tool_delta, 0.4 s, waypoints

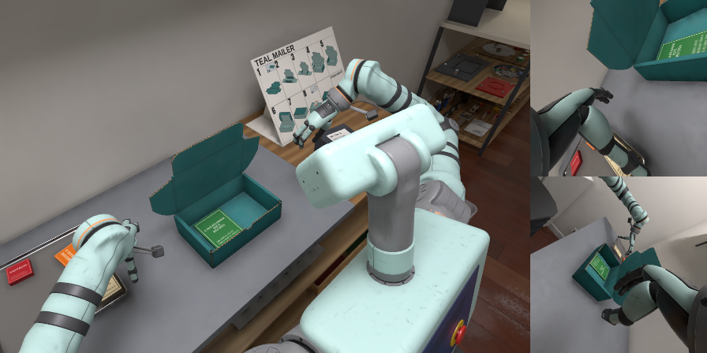R 109 531 697, -26 96 14, -81 -14 -56, 36, tips 12 15 104, 17 64 105, 4 64 105. L -285 631 422, -5 100 -2, 27 0 -96, 81, tips 13 26 94, 18 -104 95, 3 -104 96. Base. Camera 1575, 0 68 73, 100 0 0

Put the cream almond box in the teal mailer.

R500500500500500500501t500500500i500500500m500500500 L424491532500501460500t500500500i500500500m500500500
